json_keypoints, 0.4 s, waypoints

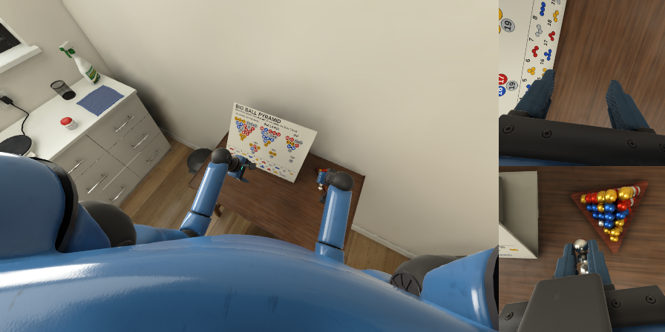R 495 -282 121, 47 -5 -88, -12 -99 -1, 18. L 472 72 119, 21 -42 -88, -92 22 -32, 68. Base. Head 9 62. Camera 94 9 903, 47 7 -88, 15 -99 0
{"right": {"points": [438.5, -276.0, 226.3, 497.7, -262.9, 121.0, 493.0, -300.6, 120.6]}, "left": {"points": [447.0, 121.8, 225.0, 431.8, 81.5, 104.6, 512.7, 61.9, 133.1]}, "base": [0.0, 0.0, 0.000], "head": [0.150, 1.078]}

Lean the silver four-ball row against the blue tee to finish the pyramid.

{"right": {"points": [438.4, -312.5, 219.7, 530.2, -317.1, 141.9, 527.2, -336.8, 142.0]}, "left": {"points": [446.9, 121.9, 225.0, 431.8, 81.7, 104.6, 512.6, 62.0, 133.2]}}
